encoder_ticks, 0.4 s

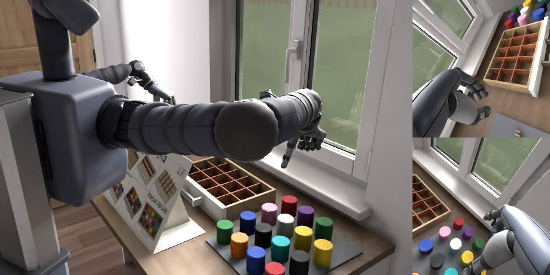R joints 56 119 -62 121 111 -38 9, 383 -465 321, 9 24 -97, 99 -9 7, 72, tips 15 -12 123, 15 106 124, 6 43 74, -10 40 66, -21 39 60. L joints 77 35 -71 64 107 -67 -50, 654 158 243, 3 -9 -100, -31 95 -9, 16, tips 15 -31 125, 24 -62 125, 7 -63 125, -10 -40 66, -21 -39 60. Torso joints 718. Camera -529 -745 753, 79 48 -38, 51 -86 -2
2687,3404,1344,3422,3308,1621,2155,72,15,-12,123,15,106,124,6,43,74,-10,40,66,-21,39,60,2925,2447,1243,2776,3262,1287,1474,16,15,-31,125,24,-62,125,7,-63,125,-10,-40,66,-21,-39,60,718

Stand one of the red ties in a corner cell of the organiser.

2731,3192,1230,3246,3314,1639,2055,71,15,-12,123,15,106,124,6,43,75,-10,41,66,-21,39,60,2928,2446,1244,2775,3263,1284,1475,16,15,-32,125,24,-62,125,7,-64,125,-10,-40,66,-21,-39,60,716
